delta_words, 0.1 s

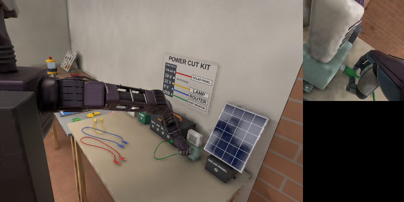R 225 607 762, 17 98 5, 59 -6 -81, 4, tips 13 27 90, 16 49 92, 5 38 53, -9 36 47, -18 35 43. Base. Camera 639, 3 37 93, 100 -8 0

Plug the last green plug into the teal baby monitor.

R right 4 down 2 away 2 close 4t505523486i504478483m500500500r500500500l500500500 B500500500
